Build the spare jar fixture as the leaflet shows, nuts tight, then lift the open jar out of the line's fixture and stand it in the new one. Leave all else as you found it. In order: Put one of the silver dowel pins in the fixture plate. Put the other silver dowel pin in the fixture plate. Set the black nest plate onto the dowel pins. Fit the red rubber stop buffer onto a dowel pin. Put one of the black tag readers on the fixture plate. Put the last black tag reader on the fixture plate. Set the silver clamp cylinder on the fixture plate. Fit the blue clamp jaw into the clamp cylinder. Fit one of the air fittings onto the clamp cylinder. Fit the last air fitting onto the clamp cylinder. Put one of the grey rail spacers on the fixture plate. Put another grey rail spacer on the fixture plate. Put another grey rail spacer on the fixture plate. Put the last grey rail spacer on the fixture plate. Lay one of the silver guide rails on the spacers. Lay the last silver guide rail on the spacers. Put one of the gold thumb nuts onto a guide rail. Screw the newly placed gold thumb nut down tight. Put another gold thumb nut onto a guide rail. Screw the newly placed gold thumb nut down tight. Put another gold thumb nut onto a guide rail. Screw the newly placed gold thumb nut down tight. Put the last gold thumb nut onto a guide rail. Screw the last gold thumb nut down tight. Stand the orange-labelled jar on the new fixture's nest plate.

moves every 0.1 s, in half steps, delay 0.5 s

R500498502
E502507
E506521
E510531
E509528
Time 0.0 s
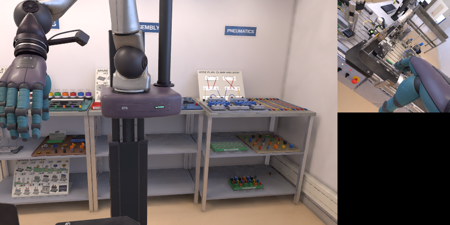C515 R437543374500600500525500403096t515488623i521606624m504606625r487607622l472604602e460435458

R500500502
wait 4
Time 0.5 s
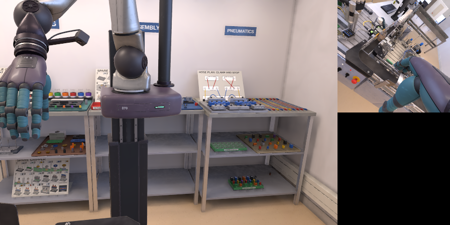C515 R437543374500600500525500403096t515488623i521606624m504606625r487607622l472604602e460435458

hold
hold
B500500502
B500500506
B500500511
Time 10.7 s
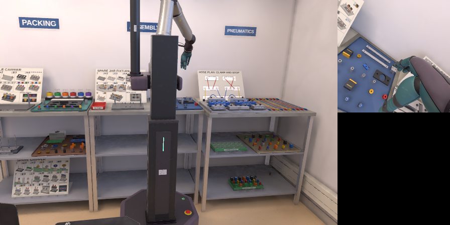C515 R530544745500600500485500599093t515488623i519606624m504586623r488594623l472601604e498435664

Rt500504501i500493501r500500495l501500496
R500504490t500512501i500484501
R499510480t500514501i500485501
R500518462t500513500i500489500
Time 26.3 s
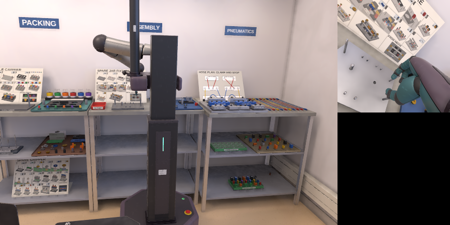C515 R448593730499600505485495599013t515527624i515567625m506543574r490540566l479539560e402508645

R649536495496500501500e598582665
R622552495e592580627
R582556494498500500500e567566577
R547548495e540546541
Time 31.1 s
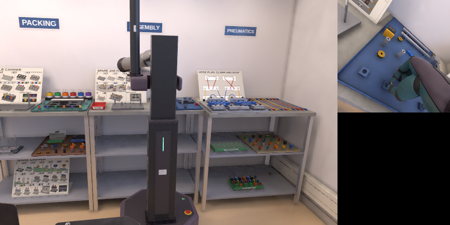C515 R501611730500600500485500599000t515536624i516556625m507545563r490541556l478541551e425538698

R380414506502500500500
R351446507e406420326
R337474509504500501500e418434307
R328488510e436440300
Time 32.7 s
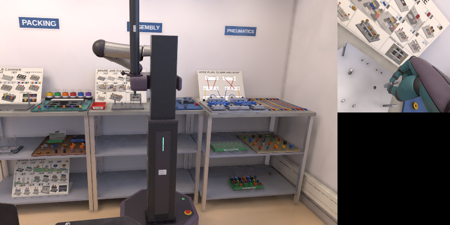C515 R437599735501600503485497599000t515536624i516556625m507545563r490543556l478542551e401516638

hold
hold
hold
R502502500498500502500
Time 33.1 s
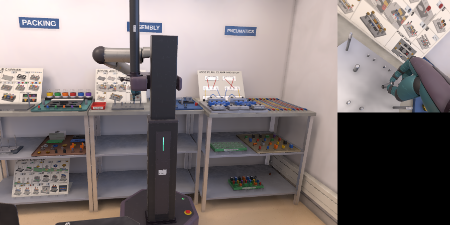C515 R436606735501600504485497599000t515536624i516556625m507545563r490543556l478542551e401521637

R502506500496500501500
R502510500
R502512500
R502514498
R502514498
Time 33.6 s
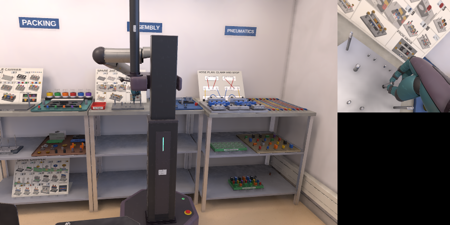C515 R436607735501600504485497599000t515536624i516556625m507545563r490543556l478542551e401521638

hold
hold
hold
hold
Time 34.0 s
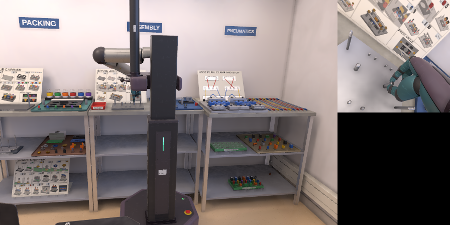C515 R436608735500600502485498599000t515536624i516556625m507545563r490543556l478542551e401521639

R500504498t503522491i504480491
Rt503524490i504478490
R500508498
R503512496
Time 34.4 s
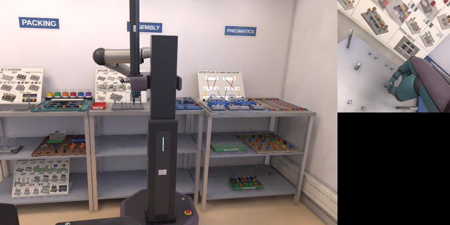C515 R436609735500600502485498599000t515536624i516556625m507545563r490543556l478542551e401522639

R503516496
R505518497i503477489m500500499
R503522496
R503524496
hold
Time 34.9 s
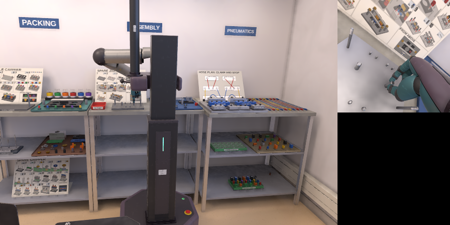C515 R436610735500600502485498599000t515537623i517556625m507545563r490543556l478542551e401523639

hold
R502504498
R500496498
R500494500
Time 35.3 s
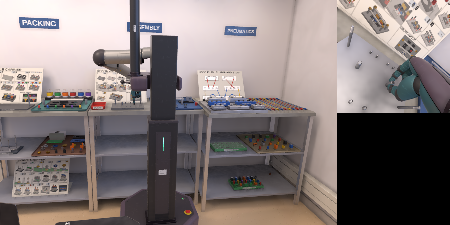C515 R436612735500600502485498599000t515538623i518556625m507545562r490543556l478542551e401525639

Rt505522490
hold
hold
Rt504520492i502480491
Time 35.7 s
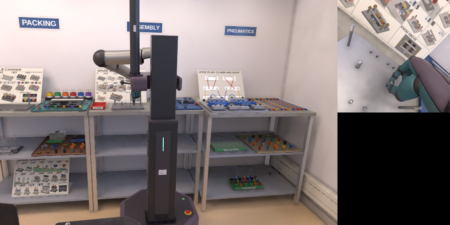C515 R436612735500600502485498599000t515538623i518556625m507545562r490543556l478542551e401525639

Rt503517494i501483493
Rt501509497i500491497
R502496498t499500500i500499500
Rt501498500i501502500
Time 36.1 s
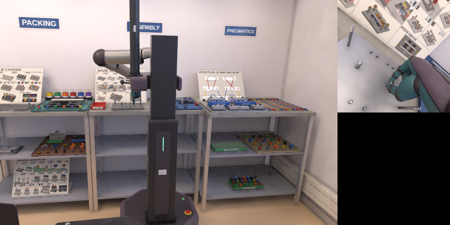C515 R436611735500600502485498599000t516537623i518556625m507545562r490543556l478542551e401524639

Rt501496500i501504500
Rt501494500i500506500m500500502r500499502l500499501
Rt500495500i499506500m500499507r500497503l501498505
Ri498504500m500498508r500499505l500499504
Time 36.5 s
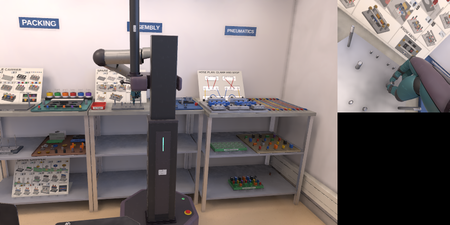C515 R436611735500600502485498599000t515536624i517557626m507545562r490543556l478542551e401524639

Rt499498501m500499507r500499503l501498504
Rm500500505r500500502l501499504
R502498498m500500502r500500502l501499504
R502490498m500500502r500500502
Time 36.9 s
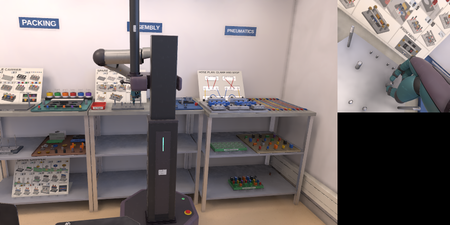C515 R436611735500600502485498599008t516530624i517563626m507544565r490542558l478541552e401524639

R502476498r500500502
R502450498r500500502l500500501
R500420498r500500502
R500406498r500500502
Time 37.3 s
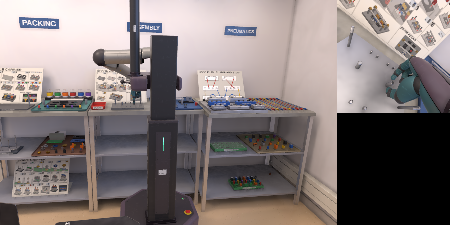C515 R436611735500600502485498599010t515528625i516565625m507543573r490541562l479539558e401524639

R502414498
R504438501r500499501
hold
hold
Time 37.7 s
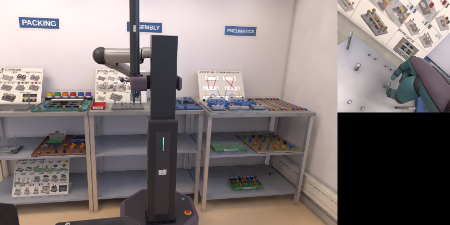C515 R436605735500600502485498599010t515528625i516565625m507543574r490541564l479539559e401518639

R502494498
hold
R502498498
hold
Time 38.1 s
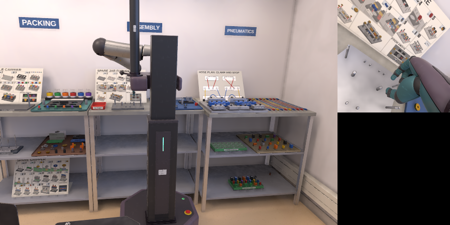C515 R436594735500600502485498599010t515528625i516565625m507543574r490540566l479539559e402507638

Rt500499500i499502500m499500501
Rt500491501i500512502m499501511
Rt499476502i502525502m498515535
Rt500466499i506533499m498537546
Rt500469497i506526497m499557537
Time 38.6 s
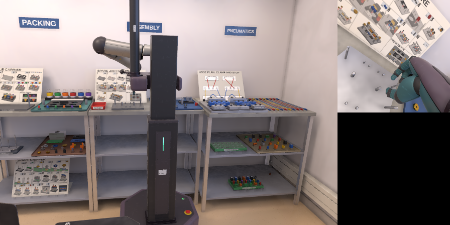C515 R436593735500600502485498599010t515528625i516565625m507543574r490540566l479539559e402506638

Ri506516497m502544516
Rm502527502
Rm502511499
hold
Rm500502500
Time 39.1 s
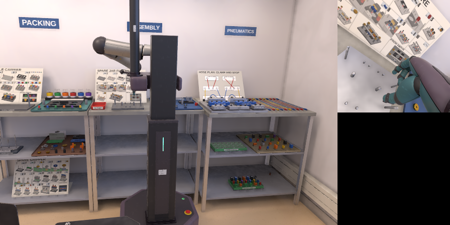C515 R436593735500600502485498599065t515500626i519595627m504567618r490540566l479539559e402506638

hold
hold
R516498504t500510502i500489501m500488500
R534498513i500488501
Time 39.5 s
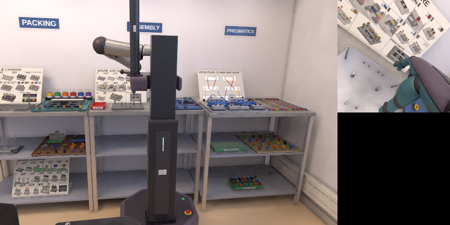C515 R436593735500600502485498599096t515488623i523606624m506605625r490540566l479539559e402506638

R570498531t500509501i500489500m500488500
R602500546t500505500m500495500
R634500561498500500500t500504500e514556644
R655500570t500501500i500499500
R667498574t500507501i500496501m500496500l500500499
R673498575t500500499i500499500m500499500l501500500
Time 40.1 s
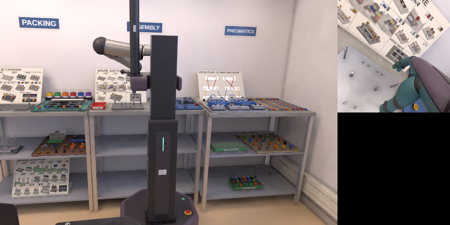C515 R438593736500600502485498599083t515496625i523594625m506595625r490540566l479539559e402508642

R675498576t500507500i500497500m500497500r500500499l500500499e591542686
R675498576500500502500t500499500i500502500m500502500r500501500l500500501e606540676
R675500576t500499500e619536662
R675500576r500500501e631528648
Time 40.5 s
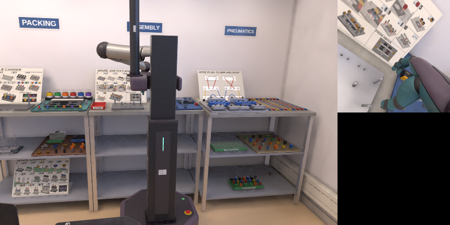C515 R459593746501600501485499599076t515500625i523591625m506592625r490540566l479539559e405516667

R675500576e643524633
R675500576e654520619
R673504575e658522601
R671512573e663520586
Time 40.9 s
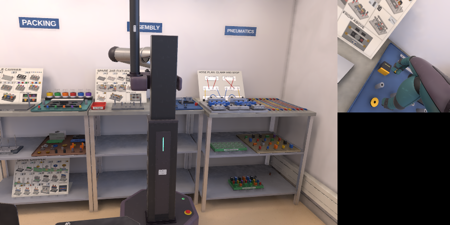C515 R486593758500600500484500599070t515504625i523590626m506590625r490540565l478539559e420522696

R654534564500500500500e656528567
R629554554e635538545
R587560538
R549556522
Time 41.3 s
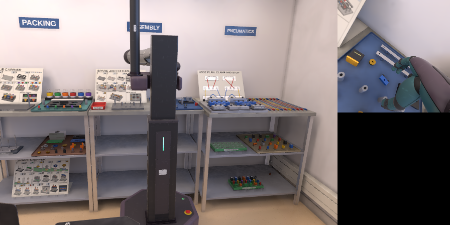C515 R513593771500600500484500599073t515503624i523591626m506591625r490540566l478539560e444526716

R521538509
hold
hold
hold
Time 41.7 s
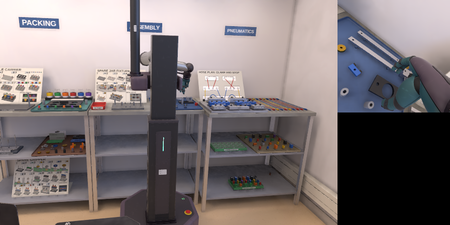C515 R537599781499600499484501599073t515503624i523591626m506591625r490540566l478539560e466531725

hold
hold
R498504498
R500512498
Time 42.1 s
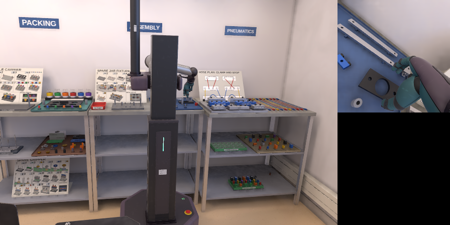C515 R541605783499600500484500599073t515503624i523591626m506591625r490540566l478539560e470533725

R500526498
R500540498
R500550498e507530495
R498552500e509532495
R498542500e505528495
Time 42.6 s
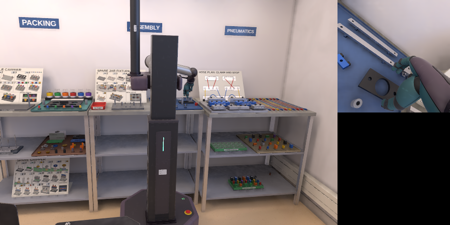C515 R541606783500600500484500599073t515503624i523591626m506591625r490540566l478539560e469533725

R500532498
hold
R500508498
hold
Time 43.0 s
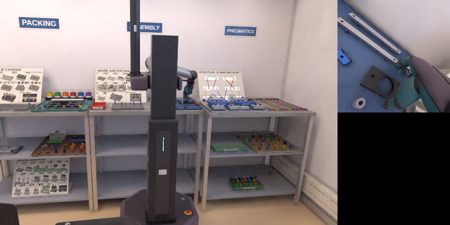C515 R541613784500600500484500599073t515503624i523591626m506591625r490540566l478539560e471537725

Rt500505500i500497500m500495500
hold
R500500498t500505500i500497500m500495500
Rt500505500i500497500m500495500
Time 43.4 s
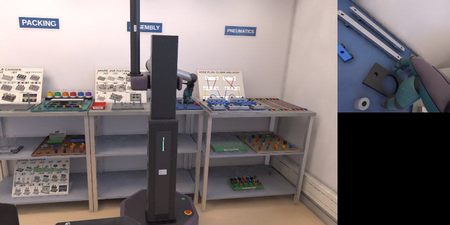C515 R541617784500600500484500599073t515503624i523591626m506591625r490540566l478539560e471539724

Ri500497500m500495500
Rt500504500i500497500m500495500
Rt500504500i500496500m500495500
Rt500499500m500495500
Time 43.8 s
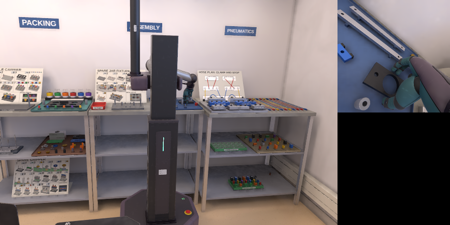C515 R541617784500600500484500599065t515507624i523588626m506587625r490540566l478539560e471540724

Ri500496500m500500499
Ri500496500
Ri500496500m500501500
Rt500501500i501500500
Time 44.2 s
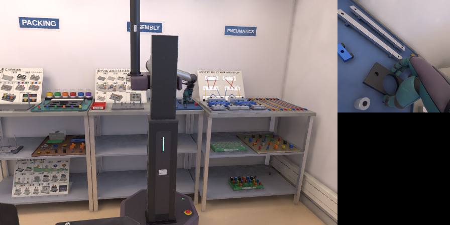C515 R541617784500600500484500599057t515511624i523584626m506581626r490540566l478539560e471540724

Rt500512499i500495499m500495499r500500499l501500499
Rt501523498i499490499m500490498r500500497l501500497
Rt502530495i499485498m500486497
Rt502528495r500500497l501500497
Rt502530494i499483497m500484497r500500497l501500497
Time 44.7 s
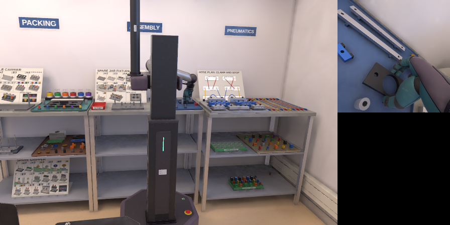C515 R541617784500600500484500599057t515509624i524581626m506581625r490540566l478539560e471540724

Rr500500497
Rr500500497l500500498
Rm499485496r500500497l500500498
hold
Rr500501498l500501498
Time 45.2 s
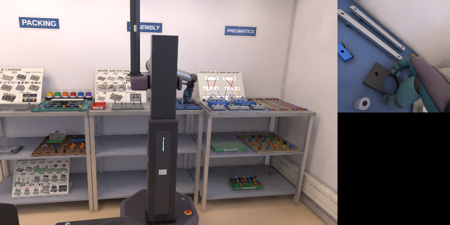C515 R541617784500600500485500599052t515512624i524579626m507580625r490540563l479539556e471540724

hold
hold
R500486498t503530493r499501499l500501499
R500468498
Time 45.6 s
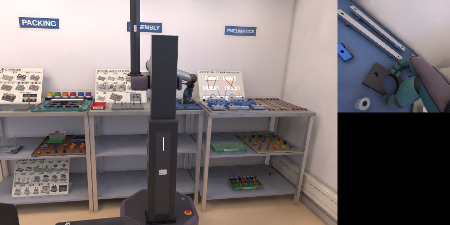C515 R541617784500600500484500599052t515512625i524579625m507579625r491540559l479539553e471540724

R498434498
R491404495t503530494i498484497r500501499l500501499e477454505
R462384482e444446495
R428386467
R390412451
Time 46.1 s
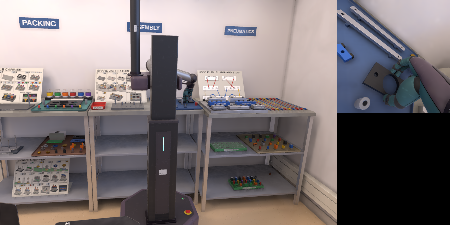C515 R541616784500600500485500599052t515512624i524579625m506579625r490541557l479541551e471539725

R364444438e361462446
R349472432e353476429
R341488429e352484412
R339496427e358484399
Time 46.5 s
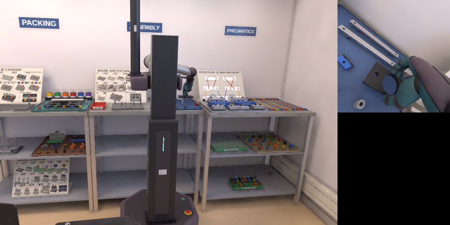C515 R536600782500600500485500599052t516512624i524579625m506579625r490542556l478542551e464531724

R339498427e364482386
R341498427e372482373
R341498427e380476360
R344500425e392474350
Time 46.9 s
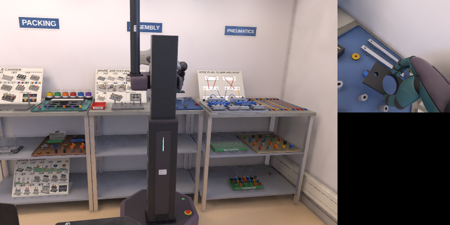C515 R514593772500600501485499599052t516512624i524579625m506579625r490542556l478542551e441525714

R344500425e405472342
R343500427
R343498427
R343498427
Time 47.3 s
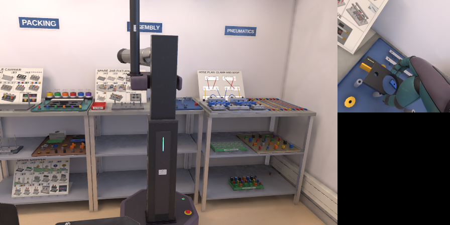C515 R488593761500600500485500599052t516512624i524579625m506579625r490542556l478542551e420522695

R343498427e468452329
R343500427e483450335
R347506430e495452349
R372532440
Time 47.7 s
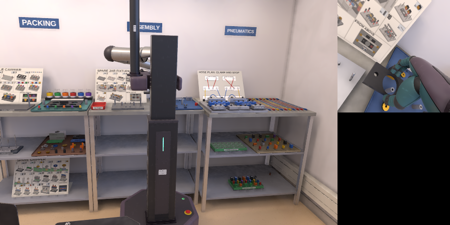C515 R462593750500600500485500599052t516512624i524579625m506579625r490542556l478542551e406517669

R404556455
R443566473t501530494r500501500
R472558486
R491536495
